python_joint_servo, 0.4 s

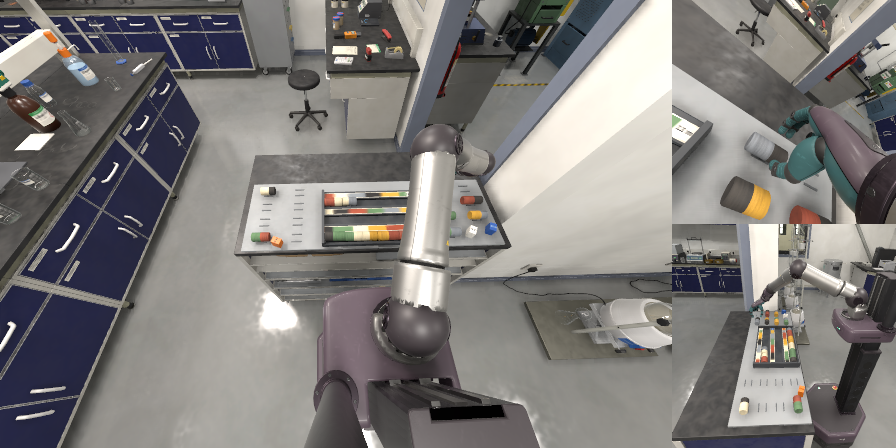R joints 13 69 -41 70 -87 -47 91, 637 -319 72, 0 0 -100, 100 -1 0, 45, tips 15 18 124, 23 77 125, 7 78 125, -10 40 66, -22 39 59. Torso joints 816. Base. Camera 11 150 796, 51 -2 -86, -4 -100 0
arm.servo_j([0.231, 1.199, -0.723, 1.230, -1.525, -0.824, 1.581])
arm.gripper.move(0.045)
arm.move_thumb(0.015, 0.018, 0.124)
arm.move_index(0.023, 0.077, 0.125)
arm.move_middle(0.007, 0.078, 0.125)
arm.move_ring(-0.010, 0.040, 0.066)
arm.move_little(-0.022, 0.039, 0.059)
torso.move(0.816)
base.move(0.000, 0.000, 0.000)

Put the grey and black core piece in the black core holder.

arm.servo_j([0.235, 1.250, -0.689, 1.225, -1.471, -0.781, 1.533])
arm.gripper.move(0.043)
arm.move_index(0.024, 0.075, 0.125)
arm.move_middle(0.007, 0.077, 0.125)
arm.move_little(-0.021, 0.039, 0.059)
